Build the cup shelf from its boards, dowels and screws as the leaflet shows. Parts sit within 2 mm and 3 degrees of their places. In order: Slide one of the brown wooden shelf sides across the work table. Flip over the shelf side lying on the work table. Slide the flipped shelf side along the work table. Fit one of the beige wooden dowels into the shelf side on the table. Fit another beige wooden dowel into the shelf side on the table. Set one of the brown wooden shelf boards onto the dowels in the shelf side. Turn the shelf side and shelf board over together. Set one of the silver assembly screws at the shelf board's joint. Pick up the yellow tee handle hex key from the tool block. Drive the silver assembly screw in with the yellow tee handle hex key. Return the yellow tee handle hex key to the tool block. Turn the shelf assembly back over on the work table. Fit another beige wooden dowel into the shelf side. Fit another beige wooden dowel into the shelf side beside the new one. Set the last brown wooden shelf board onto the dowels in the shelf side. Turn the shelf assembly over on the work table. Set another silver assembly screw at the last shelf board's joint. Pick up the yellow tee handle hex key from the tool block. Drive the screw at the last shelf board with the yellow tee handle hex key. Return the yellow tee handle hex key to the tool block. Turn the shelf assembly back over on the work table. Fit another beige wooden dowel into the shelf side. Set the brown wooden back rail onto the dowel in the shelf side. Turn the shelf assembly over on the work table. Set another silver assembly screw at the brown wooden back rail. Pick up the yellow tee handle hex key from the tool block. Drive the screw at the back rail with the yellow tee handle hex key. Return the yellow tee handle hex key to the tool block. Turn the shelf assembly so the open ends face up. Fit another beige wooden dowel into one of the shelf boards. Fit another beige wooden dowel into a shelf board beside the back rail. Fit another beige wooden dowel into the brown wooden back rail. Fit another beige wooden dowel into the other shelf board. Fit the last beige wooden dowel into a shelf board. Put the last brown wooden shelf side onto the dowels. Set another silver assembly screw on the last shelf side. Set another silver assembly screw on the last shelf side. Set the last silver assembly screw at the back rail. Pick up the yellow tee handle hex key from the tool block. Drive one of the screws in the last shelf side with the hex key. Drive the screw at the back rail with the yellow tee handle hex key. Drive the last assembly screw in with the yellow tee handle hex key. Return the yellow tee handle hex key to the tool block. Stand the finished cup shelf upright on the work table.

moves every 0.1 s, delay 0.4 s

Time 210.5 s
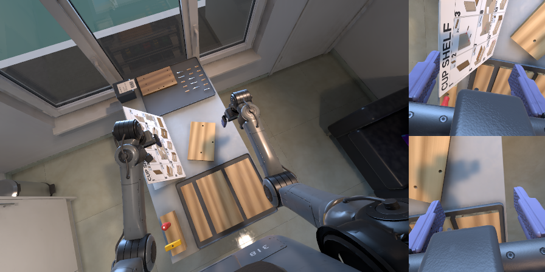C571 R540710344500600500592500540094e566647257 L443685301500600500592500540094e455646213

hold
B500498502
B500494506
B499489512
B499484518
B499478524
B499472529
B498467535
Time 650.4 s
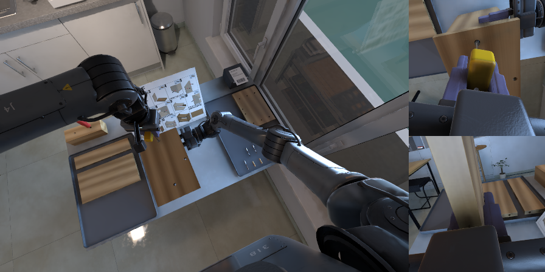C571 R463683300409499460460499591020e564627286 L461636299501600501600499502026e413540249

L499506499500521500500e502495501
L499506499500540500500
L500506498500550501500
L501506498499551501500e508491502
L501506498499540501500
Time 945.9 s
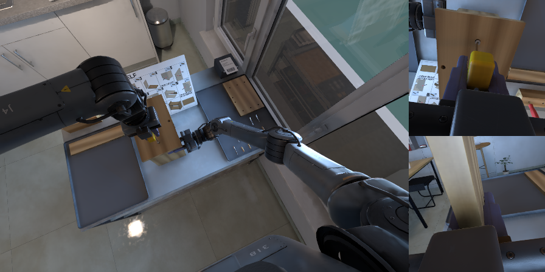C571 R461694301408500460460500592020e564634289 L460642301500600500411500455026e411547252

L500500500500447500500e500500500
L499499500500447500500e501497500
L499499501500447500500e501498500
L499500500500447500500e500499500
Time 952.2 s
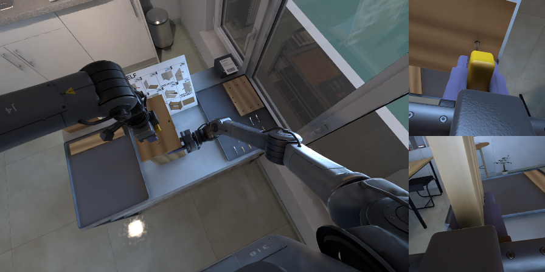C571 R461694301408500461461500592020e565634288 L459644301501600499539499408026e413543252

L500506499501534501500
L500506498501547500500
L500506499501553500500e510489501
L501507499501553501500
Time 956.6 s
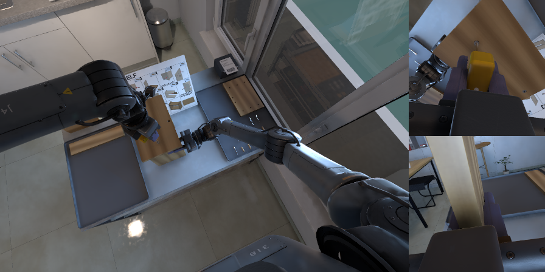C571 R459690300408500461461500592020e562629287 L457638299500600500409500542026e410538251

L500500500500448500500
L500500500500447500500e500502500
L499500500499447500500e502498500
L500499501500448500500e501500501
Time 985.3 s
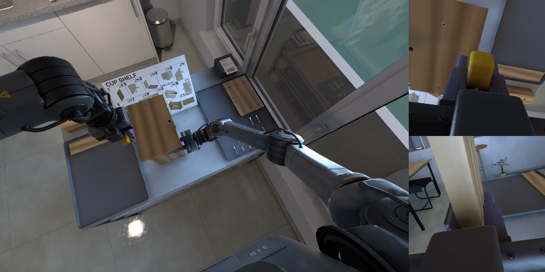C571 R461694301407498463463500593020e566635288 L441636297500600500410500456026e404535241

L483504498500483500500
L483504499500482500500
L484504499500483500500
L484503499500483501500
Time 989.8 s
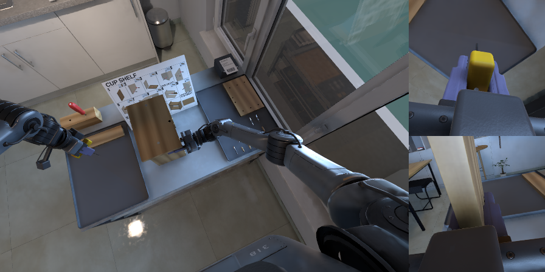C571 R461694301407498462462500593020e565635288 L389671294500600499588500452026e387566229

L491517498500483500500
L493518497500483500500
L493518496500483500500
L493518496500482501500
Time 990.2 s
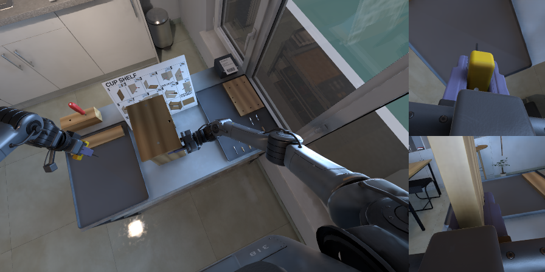C571 R461694301407498462462500593020e565635288 L384678294501600500597499477026e387572230

L493519497500482501500
L493519497500483500500e504512503
L493518497500484500500
L494516498500486500500
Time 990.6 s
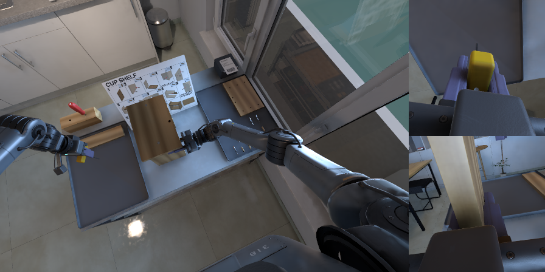C571 R461694301407498462462500593020e565635288 L380686293501600500600499504026e388578230

L496512498500489500500
L497507499500493500500
L499503499500497500500
hold
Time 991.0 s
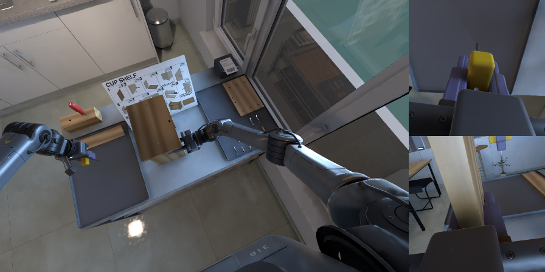C571 R459690300407498463463500593020e563630286 L375689291500600500595500530026e387579230

hold
hold
hold
hold
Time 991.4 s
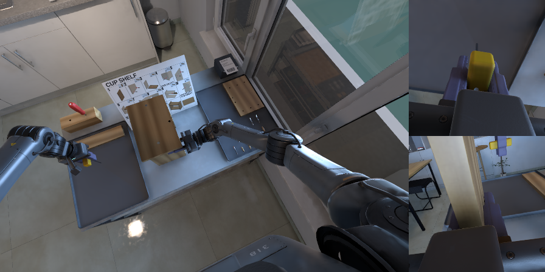C571 R459690300407498463463500593020e563630286 L374693290501600500591500541026e388583231

hold
hold
hold
hold
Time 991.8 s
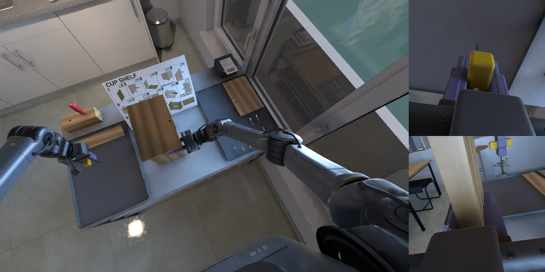C571 R459690300407498463463500593020e563630286 L374693290500600500591500541026e388583230

hold
hold
hold
R500501499 B501500500
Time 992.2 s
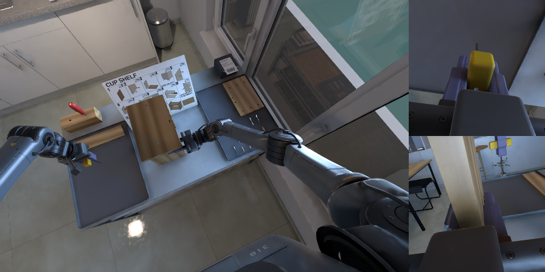C571 R459690300407498463463500593020e563630286 L374693290500600500591500541026e388583230

R501501498 B502501500
R501501498 B503501500
R502501497 L499500500 B503501500
R502501497 B504501500
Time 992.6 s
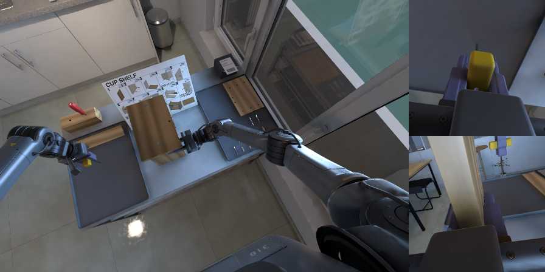C571 R459690300407498463463500593020e563630286 L374693290500600500591500541026e388583230

R503501496 B504502500
R503501496 B505502500
R504501495 B506502500
R505501495 B507503500
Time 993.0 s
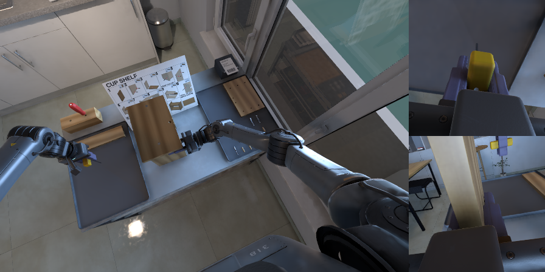C571 R464688300407498462462500593020e568629287 L378692290500600500591500541026e393581231

R505501494 B507503500
R506501494 B508503500
R506501493 B509503501
R506501493 B509503501
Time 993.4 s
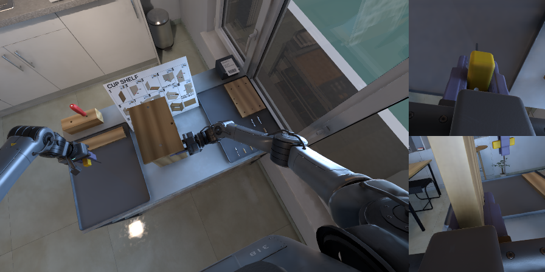C571 R460690296407498463463500593020e566632283 L372694289501600500592500540026e387583229

R507501492 B509504500
R507501492 B510504500
R508500491 B511504500
R508501490 B512504500
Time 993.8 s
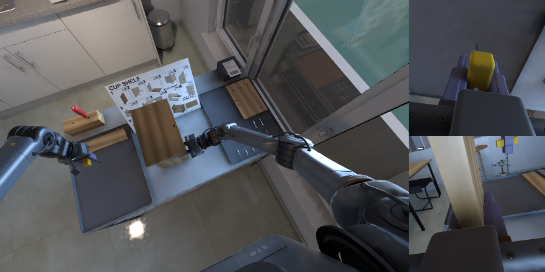C571 R461693294407498463463500593020e569636282 L371697289501600500592500540026e385586230

R508500490 B512504500
R509500490 B512505500
R510501490 B513505500
R510500489 B513505500
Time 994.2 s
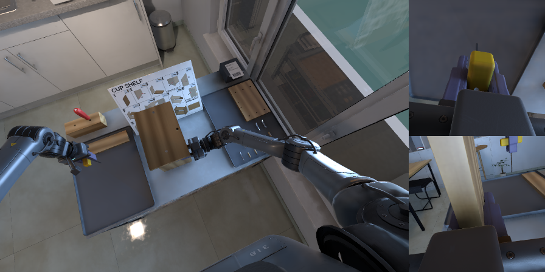C570 R471690291407498463463500593020e581633281 L377693290501600500591500540026e392583231

R510501489 B513505500
R510500489 B514505500
R511500488 B515505501
R511500488 B515506501
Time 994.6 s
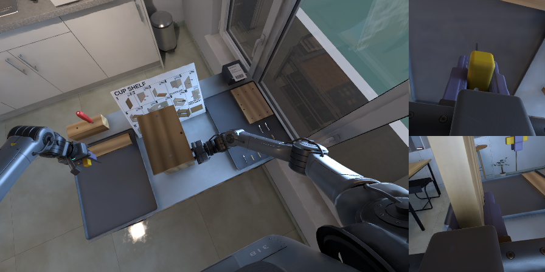C571 R473692286407498463463500593020e585637278 L375696289500600500591500541026e390585229

R511500488 B515506500
R511501488 B515506500
R511500488 B515505500
R511500487 B515505500
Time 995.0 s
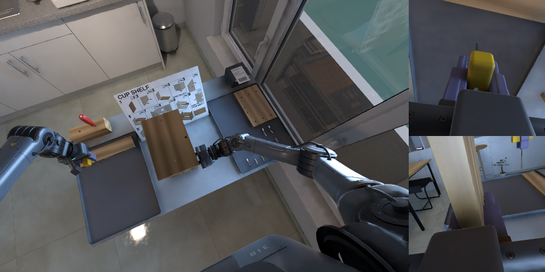C571 R474690287407498463463500593020e587635282 L371694295500600500591500541026e386583235

R512500487 B516506500
R512500487 B516506500
R512500488 B516506500
R512500488 B516506501
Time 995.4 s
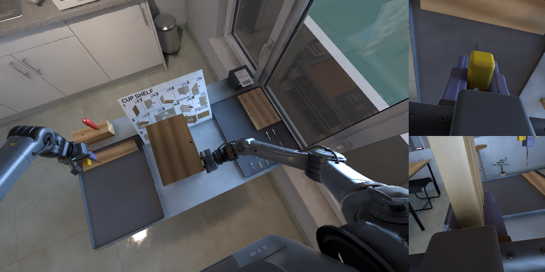C570 R480692277407498463463500593020e594637273 L372696290500600500591500541026e387585230

R512500487 B516506501
R511500487 B516506500
R511500487 B516506500
R511500488 B515506500
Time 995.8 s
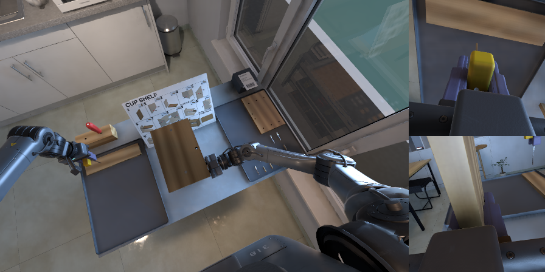C571 R485693273407498463463500593020e599637271 L371697291501600500591500541026e386586232

R511500488 B515506500
R511500487 B516506500
R511500487 B516506500
R511500488 B515506500
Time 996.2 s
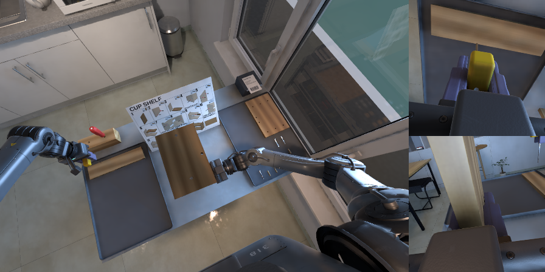C571 R488690263407498463463500593020e603633265 L369694286501600500591500542026e385583227

R511500488 B515505501
R510500488 B515505501
R510500488 B514505500
R510500489 B514505500
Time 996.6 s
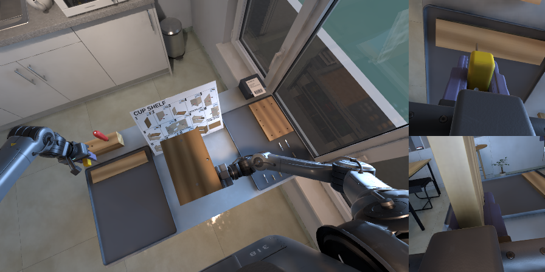C571 R496691260407499463463500593020e610632263 L372695289501600500591500541026e387584230

R510500489 B513505500
R510500489 B513505500
R510500489 B513505500
R509500489 B513505500
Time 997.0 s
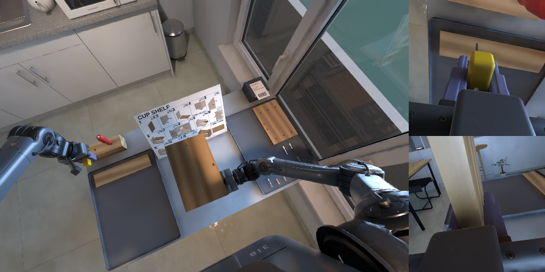C571 R501693255407498464464500593020e614632259 L372696291500600500592500540026e386586231

R508500490 B512505500
R508500490 B511504500
R508500491 B511504501
R508500491 B510504501
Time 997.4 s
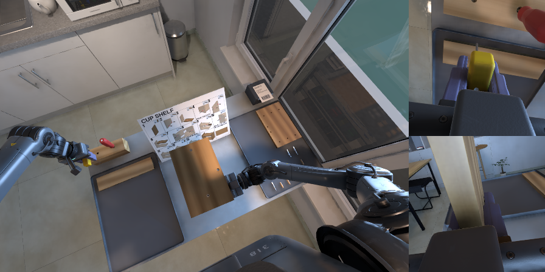C571 R503693253407498464464500593020e615631260 L369697293500600500592500540026e384586234

R507500492 B510504500
R506500492 B509503500
R506500492 B509503500
R505500493 B508503500
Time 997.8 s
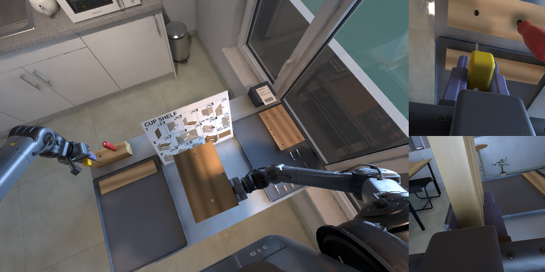C570 R513692249407498463463500593020e624628260 L375696292501600500591500541026e390585233

R505500493 B507503500
R504500494 B506503500
R504500494 B506502500
R503500495 B506502500
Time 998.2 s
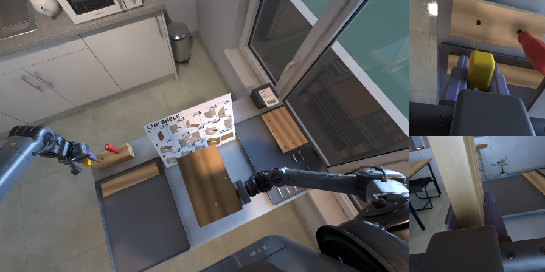C571 R507696240407498464464500593020e617631251 L367700287501600500592500540026e381589228

R503500495 B505502500
R502500496 B504501500
R502500497 B503501500
R501500497 B502501500
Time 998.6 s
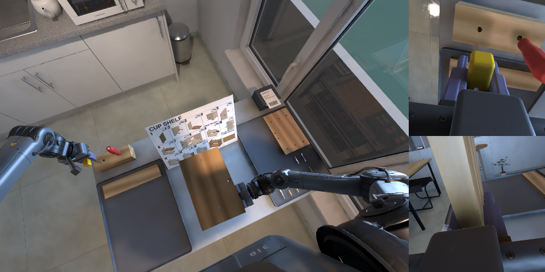C571 R514694240407499463463500593020e623628254 L371698289500600500591500541026e386587229

R501500498 B502501500
hold
hold
hold
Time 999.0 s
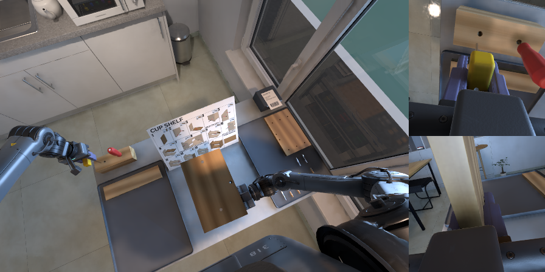C571 R512695241407498464464500593020e622629255 L369699292501600500592500540026e383588233

R499500499
hold
hold
R500500500500500500500 L500501501
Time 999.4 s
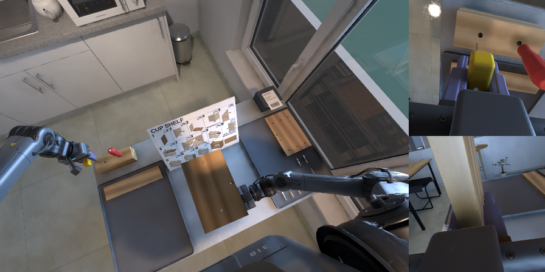C571 R513695241407498464464500593020e622629255 L369699292500600500592500540026e383588233

L499503502
L500506503
L501509504
L501512504
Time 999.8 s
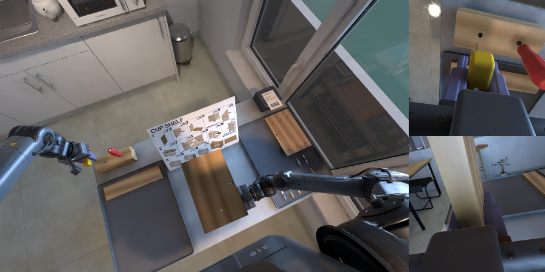C571 R513695241407498464464500593020e622629255 L369699292500600500592500540026e383588233

L500514504
L500516502
L501518501
L500519500
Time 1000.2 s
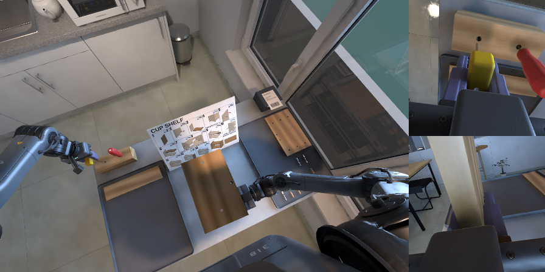C571 R513695241407498464464500593020e622629255 L369702294501600500592500540026e386591235

L499520500
L499520500
L500518500
L500514500
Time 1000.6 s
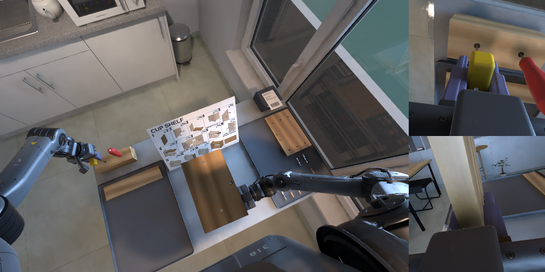C571 R513695241407498464464500593020e622629255 L369710295501600500592499540026e390596238

L499510500
L499506501
L500505501
L500504501
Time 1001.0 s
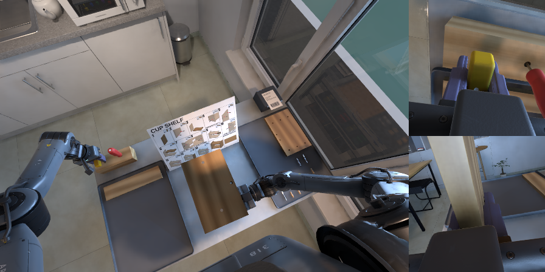C571 R513695241407498464464500593020e622629255 L369719294501600500592500540026e398604242

hold
L499501500
hold
hold
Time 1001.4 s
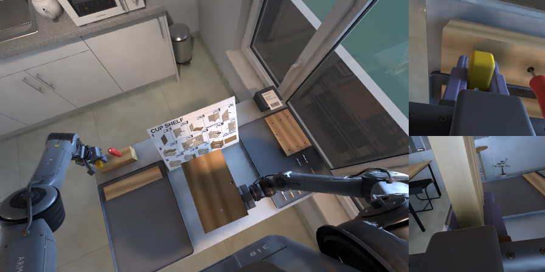C571 R513695241407497464464500593020e622629255 L369722295501600500592499540026e403608244

hold
hold
hold
hold
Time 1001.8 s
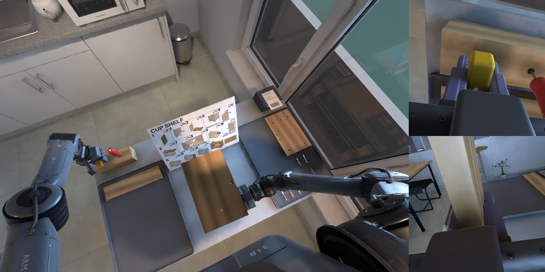C571 R513695241407497464464500593020e622629255 L369722295500600500592500540026e405609244

hold
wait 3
L500500500500500500521
hold
hold
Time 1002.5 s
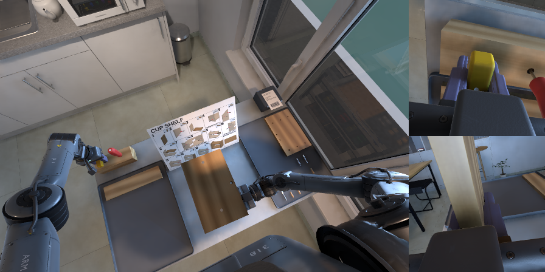C571 R513695241407497464464500593020e622629255 L369722295500600500592500540026e405609244

hold
hold
hold
hold
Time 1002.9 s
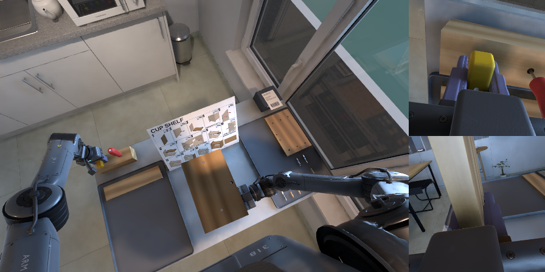C571 R513695241407497464464500593020e622629255 L369722295500600500592500540030e405609244

hold
L499499500
L499495500
L499489500
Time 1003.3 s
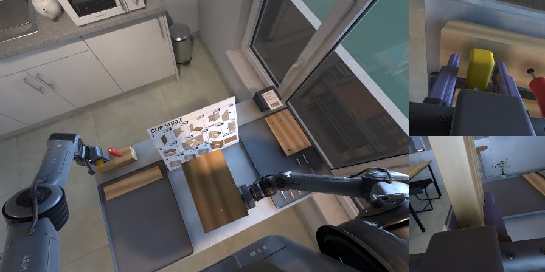C571 R513695241407497464464500593020e622629255 L369722295500600500592500540047e405609244

L498478500
L498468501
L498462500e470468486
L500464499
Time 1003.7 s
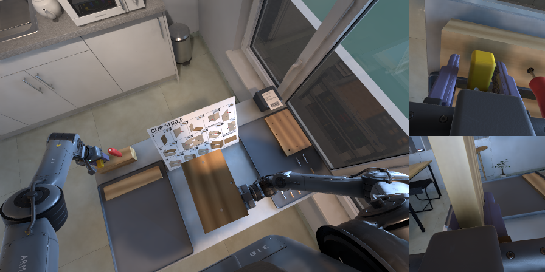C571 R513695241407497464464500593020e622629255 L369721295501600500592500540047e403608244

L501472499
L502482499
L501491500
hold
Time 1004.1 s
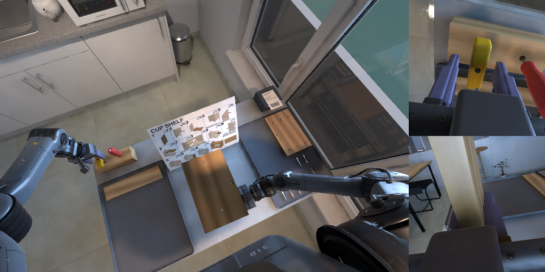C571 R513695241407497464464500593020e622629255 L369708295500600500592500540047e390596238

hold
hold
hold
hold
